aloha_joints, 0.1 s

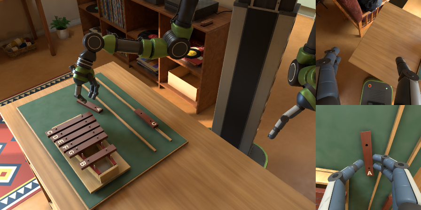R joints 43 8 98 25 -73 142, 471 -520 58, 2 0 -100, -100 9 -2, 21, tips 0 -20 145, 12 19 146, -12 18 146. L joints 20 -4 137 49 -103 88, 491 260 237, 59 6 -81, 10 -100 0, 126, tips 0 75 145, 12 -74 147, -12 -74 147. Torso joints 643. Base. Camera 1075 168 752, -66 -38 -65, -50 86 0
[0.345, -0.062, 2.394, 0.853, -1.795, 1.528, 1.00, 0.000, 0.075, 0.145, 0.012, -0.074, 0.147, -0.012, -0.074, 0.147, 0.747, 0.142, 1.716, 0.433, -1.282, 2.479, 0.17, 0.000, -0.020, 0.145, 0.012, 0.019, 0.146, -0.012, 0.018, 0.146, 0.643, 0.000, 0.000, 0.000]

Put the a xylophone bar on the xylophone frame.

[0.345, -0.063, 2.395, 0.853, -1.794, 1.528, 1.00, 0.000, 0.075, 0.145, 0.012, -0.074, 0.147, -0.012, -0.074, 0.147, 0.746, 0.142, 1.704, 0.433, -1.269, 2.472, 0.17, 0.000, -0.020, 0.145, 0.012, 0.019, 0.147, -0.012, 0.019, 0.146, 0.643, 0.000, 0.000, 0.000]
